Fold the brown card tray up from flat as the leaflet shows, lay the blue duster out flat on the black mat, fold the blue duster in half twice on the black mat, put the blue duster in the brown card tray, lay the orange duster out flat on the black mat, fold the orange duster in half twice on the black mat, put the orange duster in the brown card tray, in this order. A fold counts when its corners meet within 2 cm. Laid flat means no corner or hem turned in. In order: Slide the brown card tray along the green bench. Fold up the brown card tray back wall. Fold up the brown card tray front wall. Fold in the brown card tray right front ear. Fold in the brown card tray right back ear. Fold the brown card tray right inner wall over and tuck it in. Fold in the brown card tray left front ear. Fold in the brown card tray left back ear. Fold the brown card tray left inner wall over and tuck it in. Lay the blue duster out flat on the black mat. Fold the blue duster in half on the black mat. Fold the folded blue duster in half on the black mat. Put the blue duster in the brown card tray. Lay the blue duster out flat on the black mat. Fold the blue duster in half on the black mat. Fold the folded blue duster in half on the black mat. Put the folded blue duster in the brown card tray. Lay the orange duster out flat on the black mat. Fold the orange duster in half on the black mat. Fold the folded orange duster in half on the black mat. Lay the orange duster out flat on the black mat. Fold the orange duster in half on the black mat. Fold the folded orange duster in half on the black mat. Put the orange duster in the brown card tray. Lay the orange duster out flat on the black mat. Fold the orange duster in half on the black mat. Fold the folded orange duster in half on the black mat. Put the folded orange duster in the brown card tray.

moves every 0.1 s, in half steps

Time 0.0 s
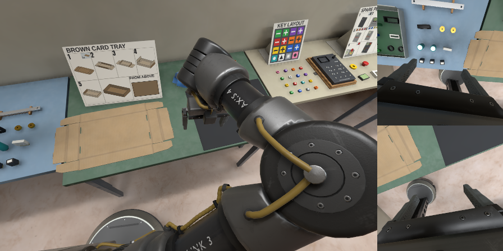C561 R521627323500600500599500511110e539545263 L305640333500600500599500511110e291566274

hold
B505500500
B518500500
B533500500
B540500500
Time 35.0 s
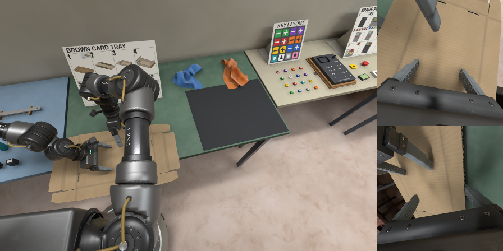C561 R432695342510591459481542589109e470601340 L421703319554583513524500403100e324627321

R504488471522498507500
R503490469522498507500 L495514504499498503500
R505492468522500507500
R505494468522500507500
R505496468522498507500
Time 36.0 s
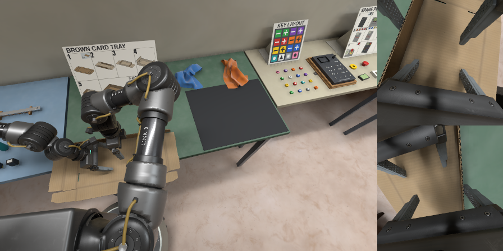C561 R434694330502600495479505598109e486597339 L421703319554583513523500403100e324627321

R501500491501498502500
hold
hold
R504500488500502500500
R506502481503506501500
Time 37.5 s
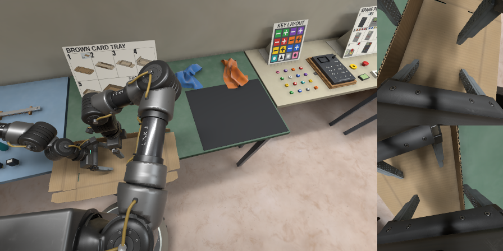C561 R434694331500600500481500598108e487596339 L421703319554583513523500403100e324627321

hold
hold
R497500516
R494498530
R495498527
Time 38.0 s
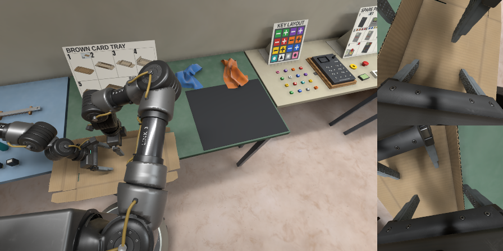C561 R433694334500600500481500598108e487596339 L421703319554583513523500403100e324627321

hold
hold
hold
R502506493 L495514504499498503465
R503512484
R504510477
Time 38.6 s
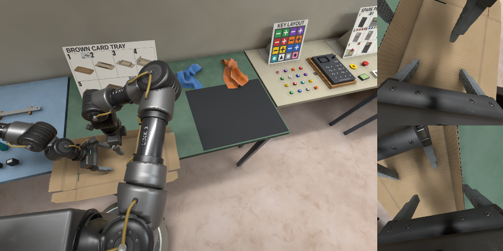C561 R433694335500600501481499598108e487596339 L421703319555583513523500403100e324627321

R506506475
R507502472
R506504470497500499500
R506508470
R506510470 L498516501
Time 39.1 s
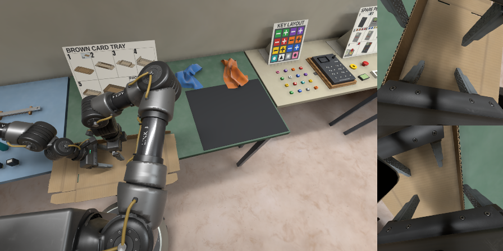C561 R434694328500600501481499598108e487597339 L421703319554583513524500403067e324627321

R507512474
R506516476
R507518478
R506520481
R504518488
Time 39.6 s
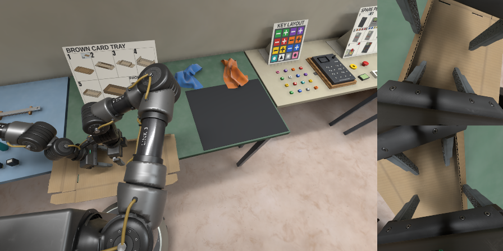C561 R435696324500600502481498598108e487599339 L421703319554583513524500403066e324627321

R504514492
hold
hold
R501500502
R499494509
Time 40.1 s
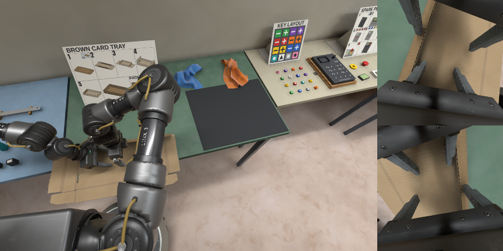C561 R435697323500600502481498598108e486600339 L421703319554583513524500403066e324627321

R499488520
R498486524
R497484527
R497480527
R496470523
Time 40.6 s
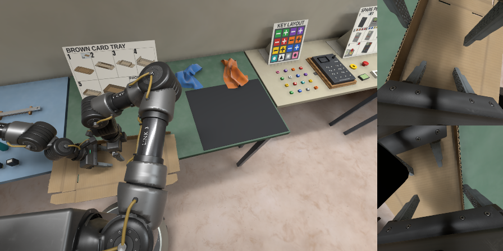C561 R434694329500600500481500598108e488597339 L421703319554583513524500403066e324627321

R496466518e500466494
R497476510
hold
hold
hold
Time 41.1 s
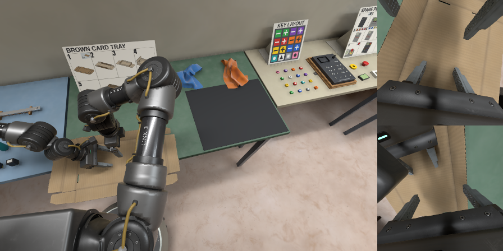C561 R434689331500600500481500598108e488592338 L421703319554583513524500403066e324627321

hold
hold
R501502504
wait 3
R498500507 L499502503
R499500513 L501492497499500503504
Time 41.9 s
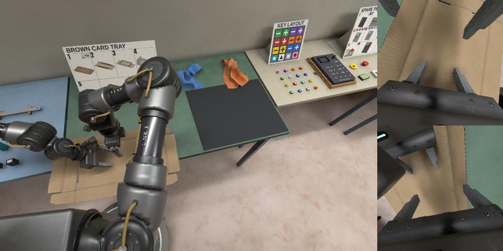C561 R434689331500600500481500598108e488592338 L421703319554583513524500403065e324627321

R494500519500498500500 L509490479499506503500
R493500522 L517492460500514500500
R491500522 L514504463500512500500
R492500524500498500500 L506512483
R491502527 L501516497
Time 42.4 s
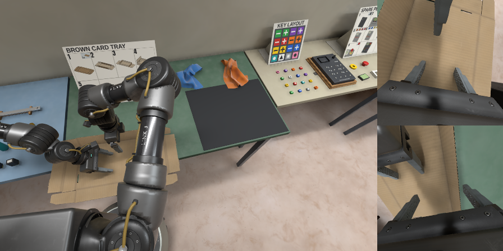C561 R433689336500600500480500598108e487593338 L423703314554584510518500402070e327627322

R493504526500496500500 L498514501
R494508524 L498514505
R495512521 L496514512499496503500e500500500
R497520514 L494514519499494503500
R498526507 L493514526499494503500
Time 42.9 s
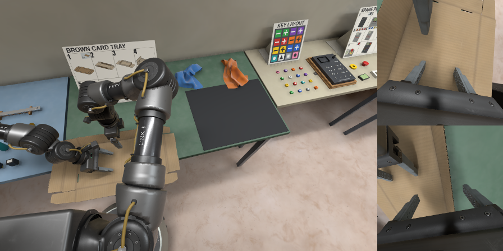C561 R431691342500600500478500598108e485594339 L423703315554583510519500402069e327627321

R501524502 L492514524499494503500
R500516500 L491514522499494503500
hold
L495514508
R499502503
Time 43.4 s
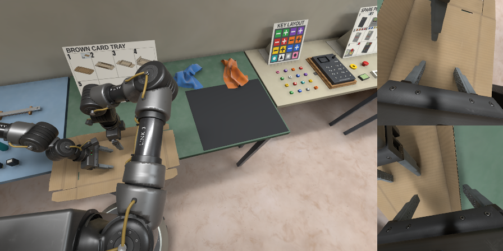C561 R431694342500600500478500598108e485597339 L422703318554583512522500402069e326627321

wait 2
R501502502
R502502499
R506504487
R510506475500502500500
R510504469
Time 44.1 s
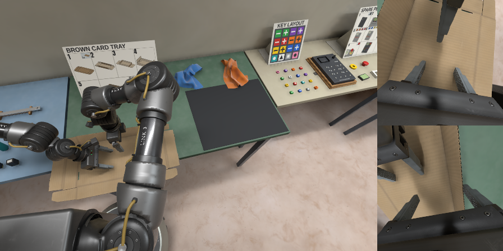C561 R432695339500600501479499598108e486597339 L422703318554583512522500402069e326627321

R508500469
R508500469
R507502468
R507506468
R507510468e496502500
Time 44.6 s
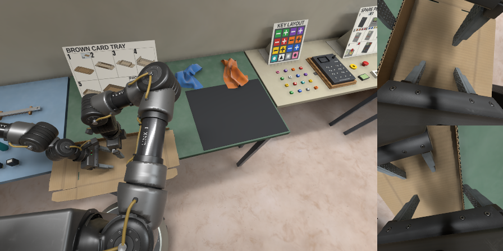C561 R433694332500600501479499598108e487598339 L422703318554583512522500402069e326627321

R507514468
R506516470
R505520473
R506522475
R505522479
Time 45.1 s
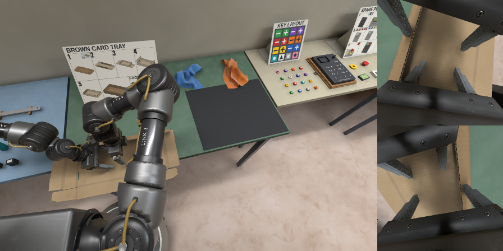C561 R435698326500600503479497598109e486600339 L422703318554583512522500402069e326627321

R505524479
R506528481493500498500
R506530481
R504532482
R504532482
